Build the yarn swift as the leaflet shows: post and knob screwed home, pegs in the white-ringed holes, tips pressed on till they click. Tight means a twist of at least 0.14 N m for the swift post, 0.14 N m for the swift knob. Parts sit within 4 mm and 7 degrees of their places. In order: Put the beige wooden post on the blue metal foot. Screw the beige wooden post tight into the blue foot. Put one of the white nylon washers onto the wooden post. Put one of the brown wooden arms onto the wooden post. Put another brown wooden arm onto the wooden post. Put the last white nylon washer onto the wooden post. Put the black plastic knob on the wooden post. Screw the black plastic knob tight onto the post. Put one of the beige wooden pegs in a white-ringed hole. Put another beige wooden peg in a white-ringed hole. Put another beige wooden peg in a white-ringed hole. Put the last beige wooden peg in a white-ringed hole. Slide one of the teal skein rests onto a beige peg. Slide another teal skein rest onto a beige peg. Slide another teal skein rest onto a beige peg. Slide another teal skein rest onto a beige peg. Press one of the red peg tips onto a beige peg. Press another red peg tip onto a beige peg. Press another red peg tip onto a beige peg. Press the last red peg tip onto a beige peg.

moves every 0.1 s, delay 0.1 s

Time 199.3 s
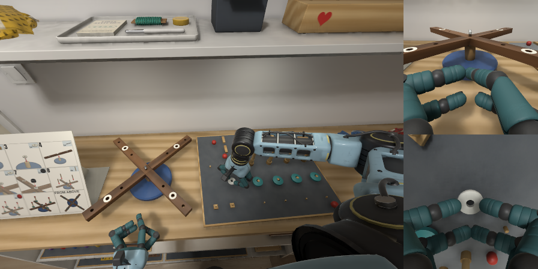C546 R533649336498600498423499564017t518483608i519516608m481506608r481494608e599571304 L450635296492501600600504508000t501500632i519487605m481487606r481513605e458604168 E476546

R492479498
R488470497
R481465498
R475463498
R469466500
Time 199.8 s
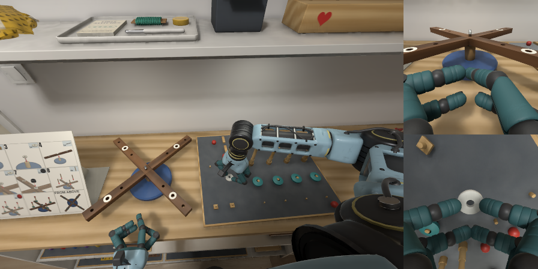C546 R529640336497600498423499564017t518483608i519516608m481506608r481494608e599570305 L450635296492501600600504508000t501500632i519487605m481487606r481513605e458604168 E476546

R463469501
R457474503
R451477504
R447481504
R444484504
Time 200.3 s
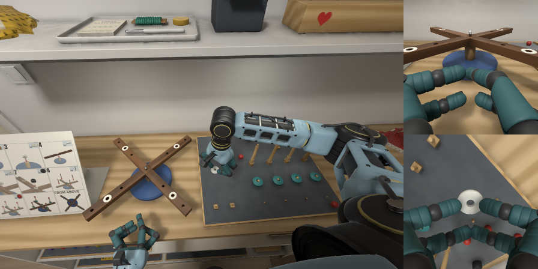C546 R514629337498600498423500564017t518483608i519516608m481506608r481494608e588574313 L450635296492501600600504508000t501500632i519487605m481487606r481513605e458604168 E476546

R444487504e447506521
R444490504
R445494503
R446497503
R447499502
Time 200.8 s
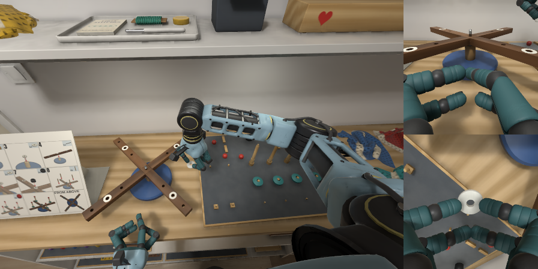C546 R496629337498600497423500563017t518483608i519516608m481506608r481494608e569580318 L451638292491501600599504509000t501500632i519487605m481487606r481513605e461607165 E476546

R447500502
R447502502i500497498m500497499r500503499
R447502502
R447504502
R448506502501499501500
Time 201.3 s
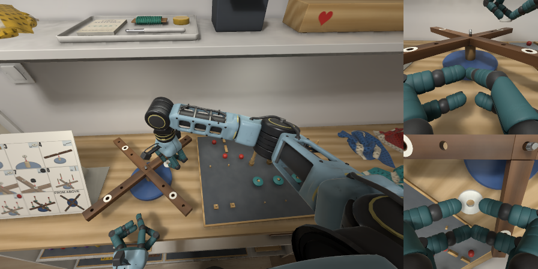C546 R476629338498600497423501563016t518483608i519516608m481506608r481494608e548580320 L451638292491501600599504509000t501500632i519487605m481487606r481513605e461607165 E476546

R451508501
R456509501
R465508501
R476506500
R486503500
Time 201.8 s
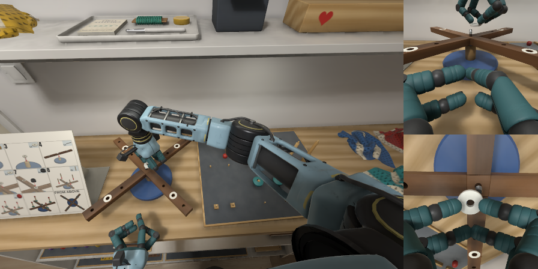C546 R456632339499600497422501563016t518483608i519516608m481506609r481494609e530578316 L451638292491501600599504509000t501500632i519487605m481487606r481513605e461607165 E476546

hold
hold
hold
hold
Ri500498499m500496498r500504498
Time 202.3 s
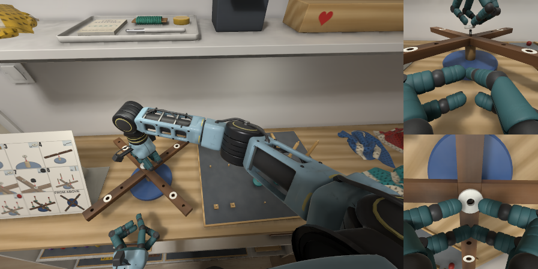C546 R453633339498600498422500563014t518484608i519515607m481506609r481494609e526578315 L451638292491501600600504509000t501500632i519487605m481487606r481513605e461607165 E476546

R501500499t500501500i500499500
R501499499t500503502i500498503m500498501r500502501
Rt500503502i500497503
Rt500504501i500497502m500498500r500502500
Rt500505501i500495501
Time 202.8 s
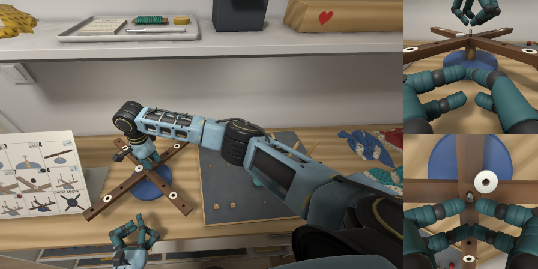C546 R454633339498600498422500563008t518487609i519512609m481507610r481494610e526578315 L451638292491501600600504509000t501500632i519487605m481487606r481513605e461607165 E476546

Rt500505500i500495500
Rt500501500i500499500m500502499r500498499
R499500499t500486500i500515500m500517499r500483499
R497500499500501500500t500482501i500518501m500519500r500481500
R495500499500502500500
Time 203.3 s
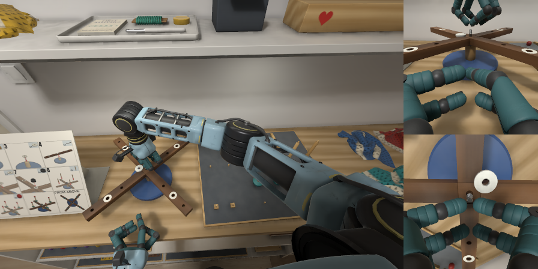C546 R453633339498600498422500563013t518485610i519514610m481514610r481487610e526578315 L451638292491501600600504509000t501500632i519487605m481487606r481513605e461607165 E476546

R494500499500503500500
R493499499500504500500t500498500
R493499499500504500500
R493499499500505500500
R493499499500505500500
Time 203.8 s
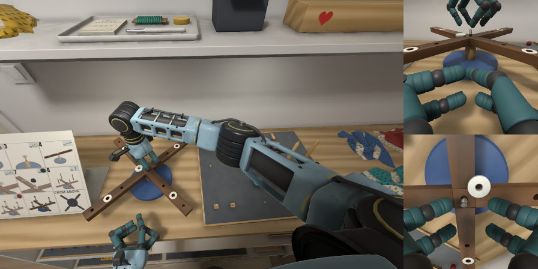C546 R451633339498600498425500566035t518474610i519526610m481526611r481475611e523577313 L451638292491501600600504509000t501500632i519487605m481487606r481513605e461607165 E476546

R492499499500506501500
R493500499501506501500
R495503498501505501500
R498505499
R500507499500502500500
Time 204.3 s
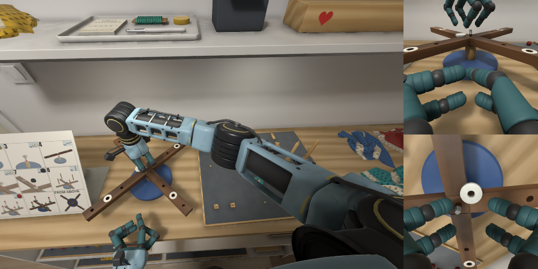C546 R448633338497600498430499571035t518474610i519526610m481526611r481475611e520577312 L451638292491501600600504509000t501500632i519487605m481487606r481513605e461607165 E476546

R501507500
R501507499
R501507499
R501506499
R501506499
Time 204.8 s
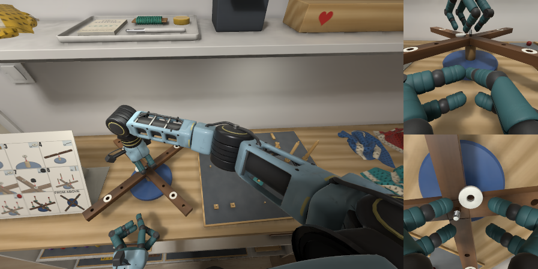C546 R448636338497600498431500572035t518474610i519526610m481526611r481474611e519578311 L451638292491501600600504509000t501500632i519487605m481487606r481513605e461607165 E476546

hold
hold
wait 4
R501500500
R501501500
hold
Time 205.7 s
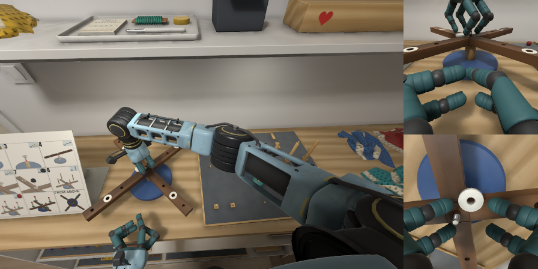C546 R448637338497600498431500572035t518474610i519526610m481526611r481475611e519579311 L451638292491501600600504509000t501500632i519487605m481487606r481513605e461607165 E476546

R500501499
R500501499
hold
hold
R501500499
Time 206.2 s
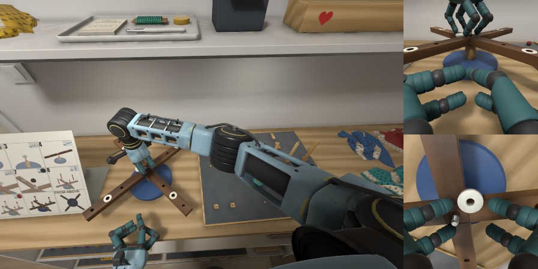C546 R448638338497600498431500572035t518474610i519526610m481526611r481474611e519579311 L451638292491501600600504509000t501500632i519487605m481487606r481513605e461607165 E476546

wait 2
Rt500504499i500497499m500497499r500503499
hold
Ri500497499
Rt500505499i500495499m500498499r500504499
Rt500505499i500494499m500494499r500506499
Rt500505500
Rt500505501i500495500m500495500r500505500
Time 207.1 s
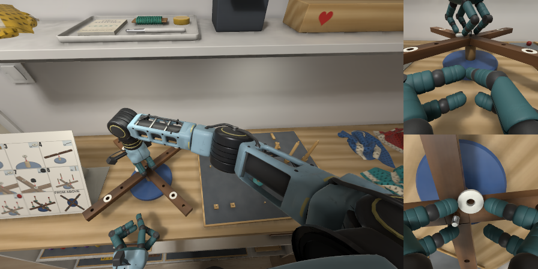C546 R448638338497600498431500572024t518481609i519521609m481522609r481479609e519579311 L451638292491501600600504509000t501500632i519487605m481487606r481513605e461607165 E476546

Rt500505500i500495500m500495500r500505500
Rt500505500i500495500m500495500r500505500
Rt500500499i500500499m500495500r500505500
Rt500500499m500495500r500505500
Rm500495500r500505500
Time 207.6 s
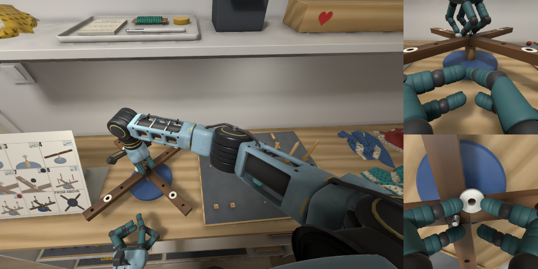C546 R448638338497600498431499572017t518485610i519518610m481514609r481486609e519579311 L451638292491501600600504509000t501500632i519487605m481487606r481513605e461607165 E476546

Rm500495500r500505500
R501500499m500495500r500505500
R501501499m500495500r500505500
Rm500497500r500502500
Rt500502499i500497499m500499498r500501498
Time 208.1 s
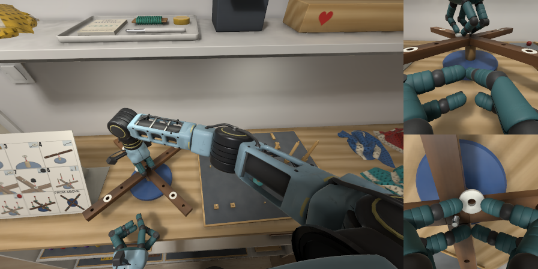C546 R448638338497600498431500572017t518484609i519518609m481508609r481493609e519579311 L451638292491501600600504509000t501500632i519487605m481487606r481513605e461607165 E476546

Rt500503499i500495498m500498497r500503497
R501501500r500503497
Rm500497498
hold
hold
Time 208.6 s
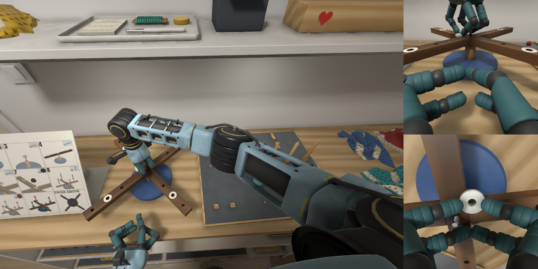C546 R446637340497600498432500573017t518485609i519518609m481507608r481494608e516578311 L448637294492501600600504508000t501500632i519487605m481487606r481513605e456606166 E476546

R501500499
hold
hold
R501501500
hold
hold
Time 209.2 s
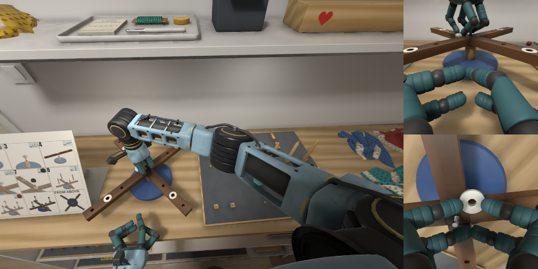C546 R448638338497600498431500572017t518485609i519518609m481507608r481494608e519579311 L451638292491501600600504509000t501500632i519487605m481487606r481513605e461607165 E476546

R501500500
hold
hold
R501496499
R501492499
R501489499
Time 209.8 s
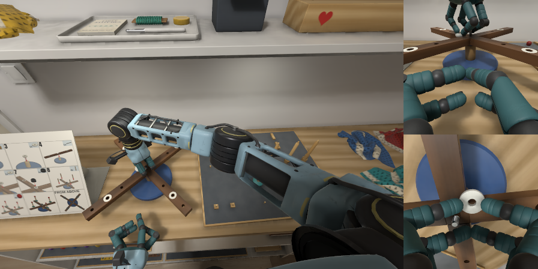C546 R446637340497600498432500573017t518485609i519518609m481507608r481494608e516578311 L448637294492501600600504508000t501500632i519487605m481487606r481513605e456606166 E476546

R501487499
R501486499
R500487499
R500490500
hold
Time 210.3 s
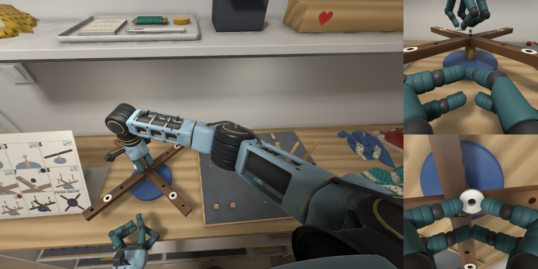C546 R448634338497600498431499572017t518485609i519518609m481507608r481494608e520577312 L451638292491501600600504509000t501500632i519487605m481487606r481513605e461607165 E476546

hold
hold
R501499499
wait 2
R503500499
R506500499
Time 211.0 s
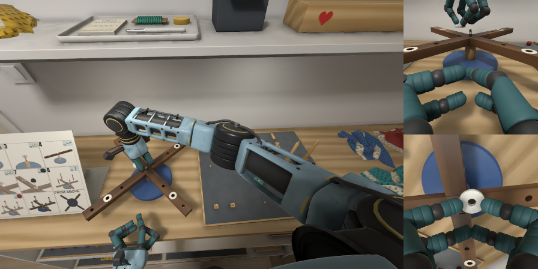C546 R448632338497600498431500572017t518485609i519518609m481507608r481494608e520577312 L451638292491501600600504509000t501500632i519487605m481487606r481513605e461607165 E476546

R511500499
R515499499
R517499499
R517499499
R514500499
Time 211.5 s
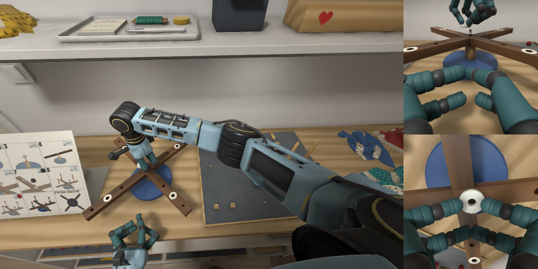C546 R452632338497600498431499572017t518485609i519518609m481507608r481494608e524578313 L451638292491501600600504509000t501500632i519487605m481487606r481513605e461607165 E476546

R509500499
R505502499
R502503499
hold
hold
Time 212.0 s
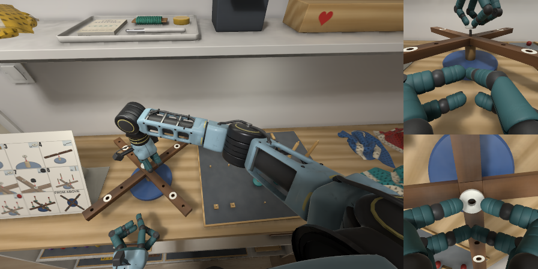C546 R455633338497600498431499572017t518485609i519518609m481507608r481494608e527580315 L451638292491501600600504509000t501500632i519487605m481487606r481513605e461607165 E476546

R501500499
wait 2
R501501499
R501503499
R501505499
R501506499
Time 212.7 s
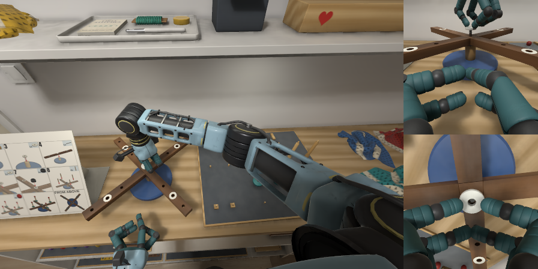C546 R455634338497600498431500572017t518485609i519518609m481507608r481494608e527580315 L451638292491501600600504509000t501500632i519487605m481487606r481513605e461607165 E476546

R501506499
R501506499
R501506499
R500507499
R500506499
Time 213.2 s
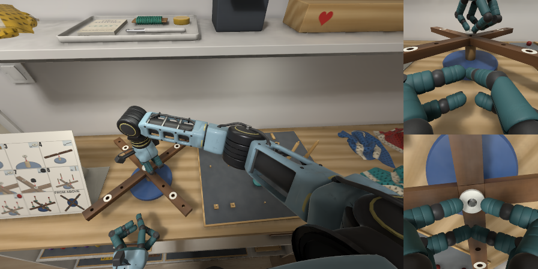C546 R455636338497600498431500572017t518485609i519518609m481507608r481494608e528581314 L451638292491501600600504509000t501500632i519487605m481487606r481513605e461607165 E476546

R501499499
hold
hold
hold
hold
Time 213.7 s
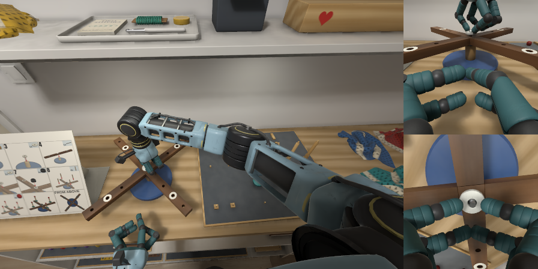C546 R455637338497600498431500572017t518485609i519518609m481507608r481494608e528581314 L451638292491501600600504509000t501500632i519487605m481487606r481513605e461607165 E476546

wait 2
R500500499
R500501499
R500502500
R500503500
R500499499
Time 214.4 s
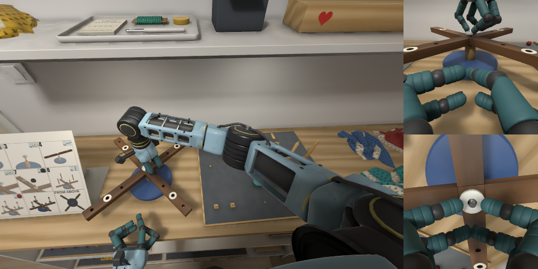C546 R455637338497600498431499572017t518485609i519518609m481507608r481494608e527581314 L451638292491501600600504509000t501500632i519487605m481487606r481513605e461607165 E476546

R500499499
hold
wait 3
Rt500502499m500498499
Rt500501499i500498499m500499499r500501499
Rt500499500i500501500m500501500r500499500
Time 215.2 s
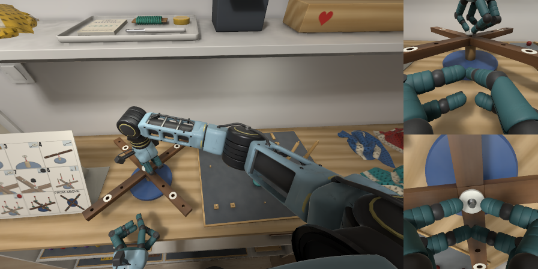C546 R455637338497600498431500572017t518485609i519518609m481507608r481494608e527581314 L451638292491501600600504509000t501500632i519487605m481487606r481513605e461607165 E476546

Rt500497500i500503500m500503500r500497500
Rt500495500i500506500m500505500r500495500
Rt500489503i500511505m500518502r500481502
Rt500491501i500507502
Rt500494501i500504501
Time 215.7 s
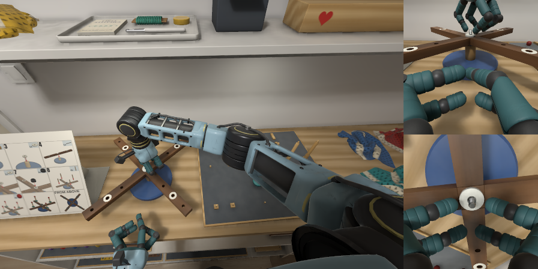C546 R455637338497600498431500572031t518477611i519525611m481516609r481484610e527581314 L451638292491501600600504509000t501500632i519487605m481487606r481513605e461607165 E476546

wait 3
Rm500501500
hold
hold
R500495500
R500489500
R500479500
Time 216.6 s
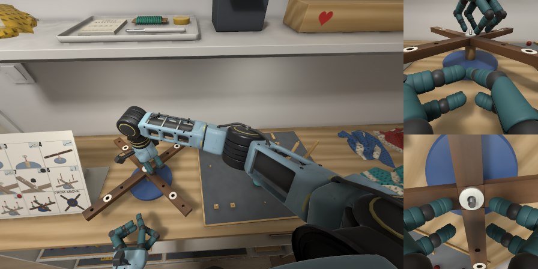C546 R455637338497600498431500572037t518474611i519527611m481526610r481474610e527581314 L451638292491501600600504509000t501500632i519487605m481487606r481513605e461607165 E476546

R501472500500499500500
R505472501500494500500
R510475505500489500500
R520480511500485500500
R529483516500483500500
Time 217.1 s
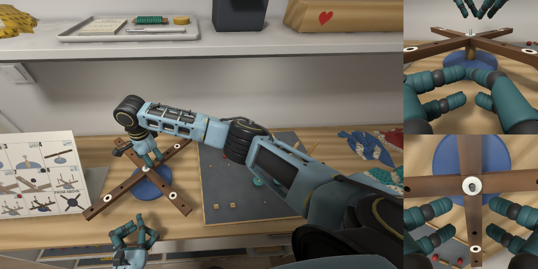C546 R456627339497600498426499567037t518474611i519527611m481526610r481474610e528578316 L451638292491501600600504509000t501500632i519487605m481487606r481513605e461607165 E476546

R540486522500482500500
R547488527500481500500
R554490531500481500500
R557492533500481499500
R559494534500482499500e546492507
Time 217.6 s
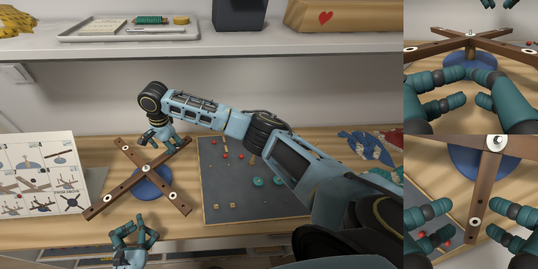C546 R469622348497600498413499550037t518474611i519527611m481526610r481474610e541577320 L451638292491501600600504509000t501500632i519487605m481487606r481513605e461607165 E476546

R559495533499482499500
R557497532500482499500
R553497529500482499500
R550499528500483500500
R548500527500485500500
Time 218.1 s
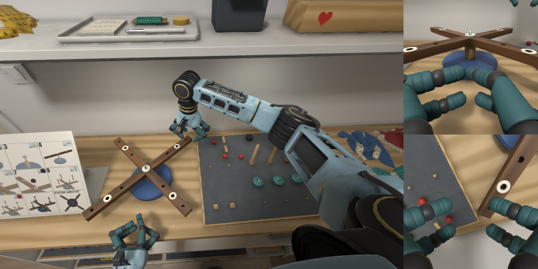C546 R492618365498600497403499525037t518474611i519527611m481526610r481474610e557571324 L450635295492501600600504508000t501500632i519487605m481487606r481513605e459604168 E476546

R548502527500485500500
R548502527500486499500
R548503526500485499500
R548504526500486499500
R548506526501486500500
